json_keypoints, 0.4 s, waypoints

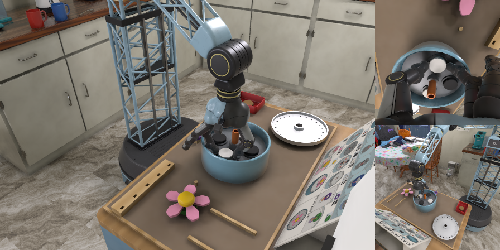R 764 -401 91, 0 0 -100, -94 -35 0, 40, tips 0 -32 175, 30 113 166, 0 31 178, -30 114 166. Camera 1179 -950 666, -59 57 -58, 71 70 -4
{"arm": {"points": [763.4, -400.2, 211.2, 791.6, -390.3, 91.2, 735.6, -411.1, 91.1], "thumb": [0.0, -32.2, 175.5], "index": [30.3, 112.9, 165.8], "middle": [0.0, 30.8, 177.5], "ring": [-30.3, 113.6, 166.2]}}

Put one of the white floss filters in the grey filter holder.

{"arm": {"points": [763.6, -400.4, 211.0, 790.9, -390.8, 91.0, 736.5, -411.1, 91.1], "index": [30.3, 113.0, 165.7], "ring": [-30.3, 115.1, 165.7]}}
